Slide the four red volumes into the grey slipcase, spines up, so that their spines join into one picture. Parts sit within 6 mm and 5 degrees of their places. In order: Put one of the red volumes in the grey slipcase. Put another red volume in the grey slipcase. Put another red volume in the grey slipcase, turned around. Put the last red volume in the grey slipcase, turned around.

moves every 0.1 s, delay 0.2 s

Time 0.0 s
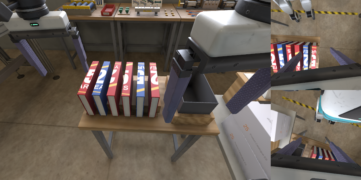C547 R536553288500600500401500485128e611488280 L443567336500600500401500485128e398510277 E492548

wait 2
R501500501500501500500
R503499503
R504498505501503500500e504499494
R506498506502504501500e505498491
R508497507502505501500e507499490
R510497509502506501500e508499488
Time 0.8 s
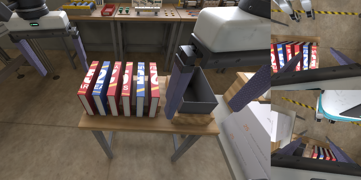C547 R538552290499600501401500489128e613488278 L443567336500600500401500485128e398510277 E492548

R511497511502507501500e509500486
R513496511502507502500e510501485
R515495512502508502500e512502484
R517494512502509502500e512502482
R518494512502510503500e513504480
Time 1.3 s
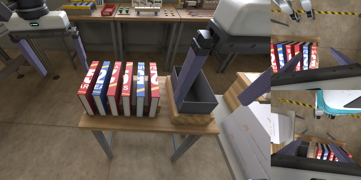C547 R544550295496600505400496502128e619488270 L443567336500600500401500485128e398510277 E492548

R519495513502510504500e514506479
R520495513502510505500e515508479
R521495512502510505500e515510479
R521497511502510506500e515513479
R521498510501510507500e515516480
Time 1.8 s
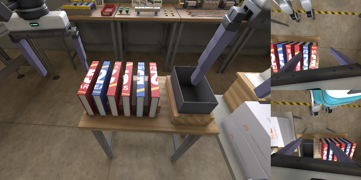C547 R555547302489599509403487520128e627493259 L443567336500600500401500485128e398510277 E492548

R521499509501510508500e514519482
R519501509501509508500e514521483
R517503509500507509500e513523486
R514504508499506510500e512525489
R512506508499506510500e511526491
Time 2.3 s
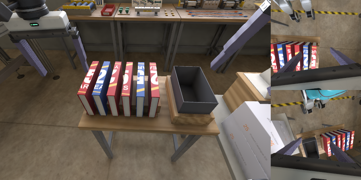C547 R566547308474596513411471536128e635505250 L443567336500600500401500485128e398510277 E492548

R508509508499504510500e509527495
R504510507499502510500e507528500
R500511507498501509500e506528504
R496512508498500509500e504527508
R491513508498498509500e502525511
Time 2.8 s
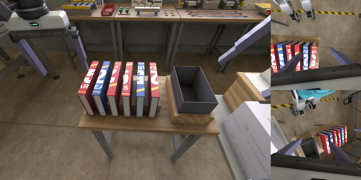C547 R569552312456589513421455543128e640521248 L443566336500600500401500485128e398510277 E492548

R487512507498496508500e501524516
R483513507498494507500e498524520
R480512507498493505500e496521523 Le500500499
R478511506498493504500e495517525
R474510506499491503500e493512528
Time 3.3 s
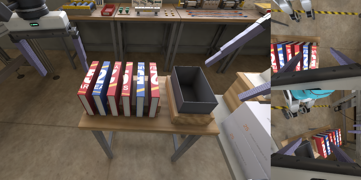C547 R561559316443582505425446538128e640534257 L443567336500600500401500485128e398510277 E492548

R474511505499490501500e491507529
R475509504500491499500e490502528
R476509503500491498500e489498527
R478509503501491496500e488493527
R480509503501491495500e488490525
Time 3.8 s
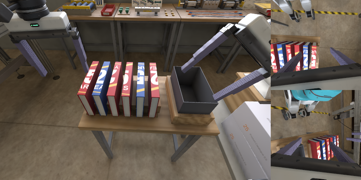C547 R547564318443582493420446525128e634537273 L443567336500600500401500485128e398510277 E492548

R482508502501491494500e487487523 Le500500500
R485508502502492493500e486483521 Le500501500
R489508503503493491500e487482518
R493507504503493491500e486479516
R496507505503494490500e487477513
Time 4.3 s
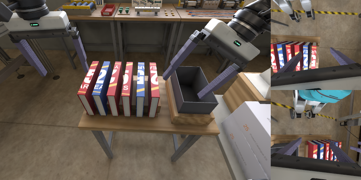C547 R538568320456589487410457510128e626529285 L443567336500600500401500485128e398510277 E492548

R499506505503496490500e487478511
R502505506504496490500e488477508
R505504507504497490500e489478506
R507503508504498490500e489478504
R508502508504498490500e489479503
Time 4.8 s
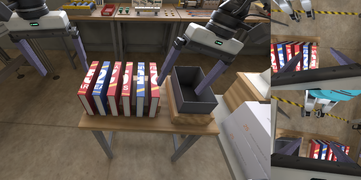C547 R538572323475596490403474500128e619517291 L443567336500600500401500485128e398510277 E492548

R509501507504499491500e490480501
R510500507503499492500e491481500
R510499507503500493500e492483499
R509499507503500493500e493486499
R509499506503500494500e494488499
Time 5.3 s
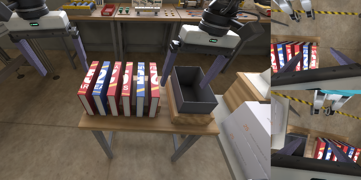C547 R543572327491599496401491496128e614506291 L443567336500600500401500485128e398510277 E492548

R508498505502500495500e495489498
R506498504501500496500e496490498
R504499503501500497500
R503499502
hold
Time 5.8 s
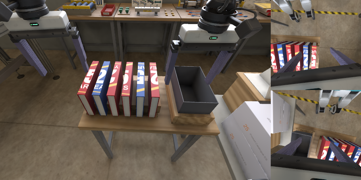C547 R547571330499600499400499496128e612501291 L443567336500600500401500485128e398510277 E492548

hold
hold
B500500502
B501500509
B502500521
L499500500 B504500535
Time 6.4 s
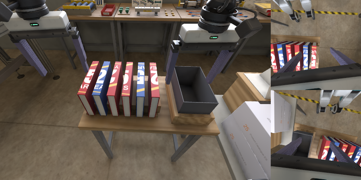C547 R547571330500600500400500496128e611501291 L443567336500600500401500485128e398510276 E492548

R498500500 B505500548
L498500500 B506500558
R499500501 B506501565
B507501571
R499500500 B507500574
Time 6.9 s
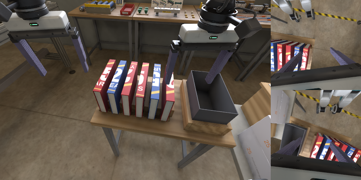C547 R547571330500600500400500496128e609501294 L443567336500600500401500485128e396510274 E492548

B507500573
L500500499 B507501570
L500500499 B506501565
R500500500 B506500557
L501500500 B505500547
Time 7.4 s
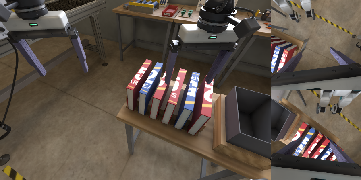C547 R547571330500600499400500496128e609501294 L443567336500600500401500485128e396510274 E492548

B503500535
R501500500 L501500500 B502500522
R501500499 B502500509
R502500499 L502500501 B510500501
B524500499
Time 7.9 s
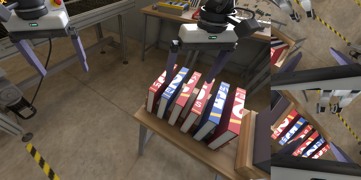C547 R547571330500600500400500496128e612501291 L443567336500600500401500485128e398510277 E492548

B539500500
B548500500
B548500500
B539500500
B524500500
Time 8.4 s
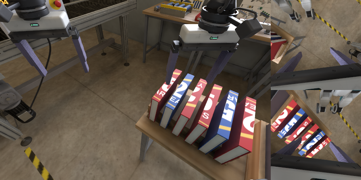C547 R548571330500600500400500496128e612501293 L443567336500600500401500485128e398510279 E492548

L500498497 B508500498
B500500490
B499500477
L501500501 B502500464
R501501502500501500500 B505500453
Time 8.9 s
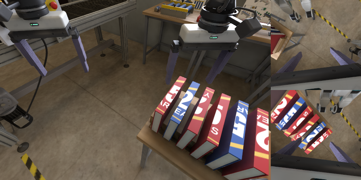C547 R548571330500600500400500496128e613501290 L443566336500600500401500485128e399510279 E492548

L501500501 B507500443
R501500500 B507500435
L502500500 B507499429
R501500499 B507499427
B507500426
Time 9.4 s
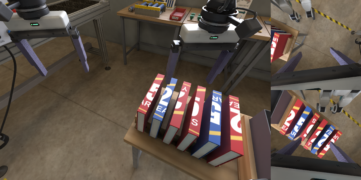C547 R548571330500600500400500497128e614501288 L444567336500600500401500485128e400510281 E492548

B507500428
B507500433
B506499440
B505499449
L499499500 B504500460
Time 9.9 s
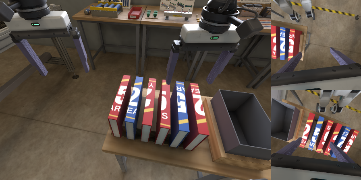C547 R548571330500600500400500497128e614501288 L444567336500600500401500485128e400510280 E492548

R499500500 B502500472
L498500500 B501500485
R499500500 L498500499
hold
hold
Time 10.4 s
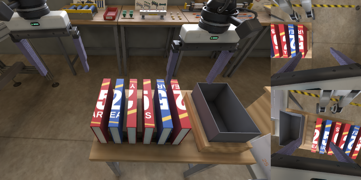C547 R548571330500600500400500497128e612501291 L443566336500600500401500485128e398510277 E492548

L501500500
hold
hold
hold
E498500
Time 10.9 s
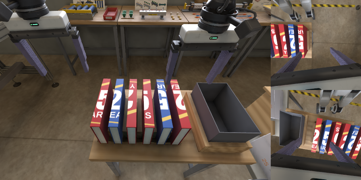C547 R548571330500600500400500497128e612501291 L443567336500600500401500485128e398510277 E492548

E482501
E455503
E431505
E426506
E444505
hold
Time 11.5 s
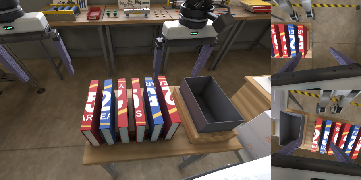C548 R528571337500600500403500478128e599501311 L425566322500600500406500466128e392510256 E481549

hold
hold
hold
hold
hold
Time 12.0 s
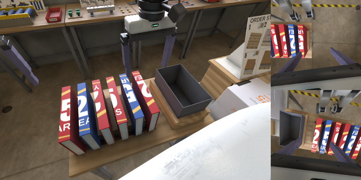C548 R513571339500600500407500463128e586501324 L413566310500600500412500452128e390510239 E472549

R495501498500500500460 L493500496
R488503496500500500460 L484500492
R477505493500501500460 L470500484
R468508490500502500500 L458500478
R459512486500502500460e461494507 L449500473
R455515485500502500466e456495506 L445500471
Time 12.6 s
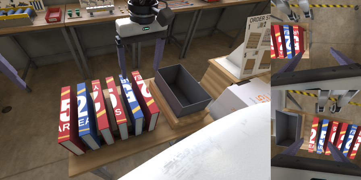C548 R504573336500600500406500465088e578500327 L401566303500600500412500452128e385512231 E472549

R458518486e458499505 L447500472
R465519488500501501500 L454500475
R477518493 L467500482
R488515497 L480500489
R496510499 L490500495
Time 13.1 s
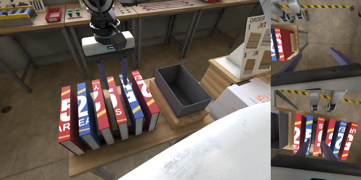C548 R484582329501600500406501467054e557500329 L375566289501600501412501452128e380515216 E472549

R499505500
hold
hold
hold
R500506500
R500514500
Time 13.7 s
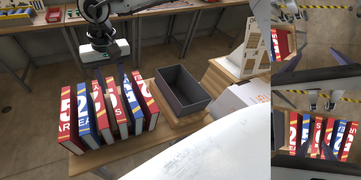C548 R483585329500600500406500467054e556501330 L373566288500600500412500452128e379516215 E472549

R501522500
R500525500
R500522500
R500516500e496503501
R500509500e498500500
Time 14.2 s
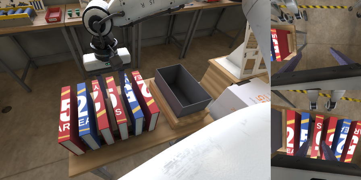C548 R483595329500600499406500467054e554506332 L373566288500600500412500452128e379516215 E472549

hold
hold
hold
R500500500500500500460
R500500500500500500460
R500500500500500500460
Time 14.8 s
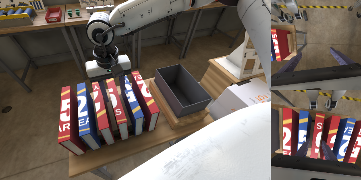C548 R483598329500600500406500467054e554506332 L373566288500600500412500452128e379516215 E472549

R500500500500500500460
R500500500500500500490
R500500500500500500490
R500496500500500500490
R500489500
R500475500
R499457501
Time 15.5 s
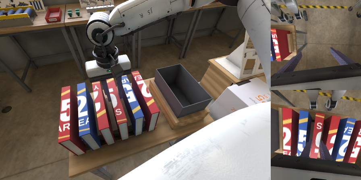C548 R483598329500600500406500467034e554505331 L373566288500600500412500452128e379516215 E472549

R499442500
R499436500e508475488
R500435500e506474486
R502436501e506477486
R510442503e511481488
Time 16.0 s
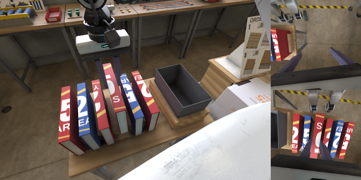C548 R483572329501600499406500467034e557495326 L373566288500600500412500452128e379516215 E472549

R521452507e520487491
R535467512e531494494
R547483516e542503496
R556493518e548510496
R558496518e549514495
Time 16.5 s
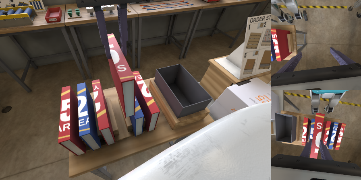C548 R495548333500600500406500467034e571490322 L373566288500600500412500452128e380516215 E472549

R558497518e547516493
R558497518e544518491
R559497518e540520489
R558497519e537521487
R558498520e534522486 L500500499
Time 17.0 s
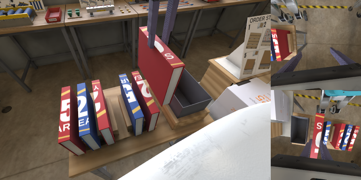C548 R526548344500600500406500467034e597500318 L373566288500600500412500452128e379516215 E472549

R558499520502501500500e532523485
R556503519503501500500e530526485
R552509518503500500500e526528486
R541514514502500500500e520525488
R525516509502500500500e514518490
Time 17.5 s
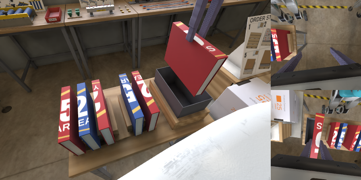C548 R558550355499600503406500467034e614514310 L373566288500600500412500452128e379516215 E472549

R511512505e508511494
R503505502e503505498
R500500500e501500499
Re501499499
hold
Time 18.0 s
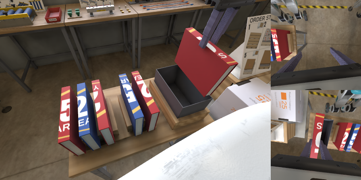C548 R568558358499600505406500467034e619521308 L373566288500600500412500452128e379516215 E472549

hold
hold
hold
R499496499
hold
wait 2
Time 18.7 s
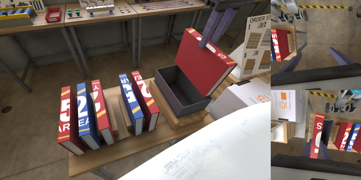C548 R568558358499600505406500467034e619520308 L373566288500600500412500452128e379516215 E472549

R500499499
R500502498
R501503496
R501504495
R501505495
R502506495
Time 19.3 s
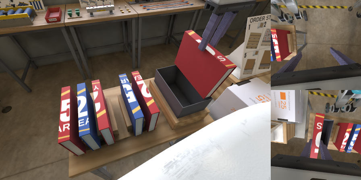C548 R568561357499600505406501467034e620522307 L373566288500600500412500452128e379516215 E472549

R502507497
R501509500499501501500
R500514503498500500500
R500520505497500499500
R500526506496500498500
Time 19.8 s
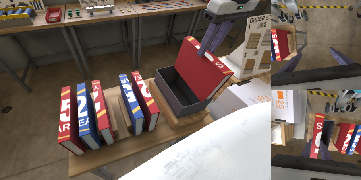C548 R569567357498600504406499467034e621525306 L373566288500600500412500452128e379516215 E472549

R500530506496500498500
R500534503
R501535500
R501531499
R500525499
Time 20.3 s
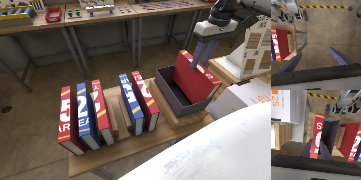C548 R569587359500600499406500467034e621528306 L373566288500600500412500452128e379516215 E472549

R500517499
R500510500
R500505500
R500502499
hold
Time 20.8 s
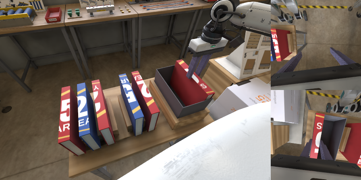C548 R569597360500600499406500467034e621530306 L373566288500600500412500452128e379516215 E472549

hold
R500498500
hold
R500501500500500500520
hold
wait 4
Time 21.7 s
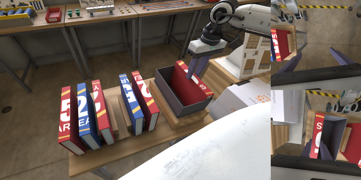C548 R569598360500600500406500467042e621530306 L373566288500600500412500452128e379516215 E472549

R500499499
R500493499
R499485500
R495475498
R487467495
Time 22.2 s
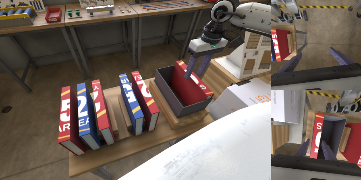C548 R569595360500600500406500467054e621530306 L373566288500600500412500452128e379516215 E472549

R471471490
R456480485e481477518
R447490482e476475521
R444495481
R443500480
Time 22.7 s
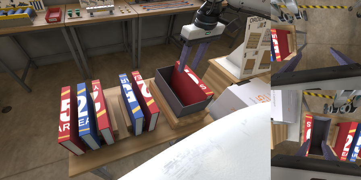C548 R551582353501600500406501467054e614520313 L373566288500600500412500452128e379516215 E472549

R442501480
R441500480e459479522
R441500480e455480520
R442500481e452483517
R442500481e449486514
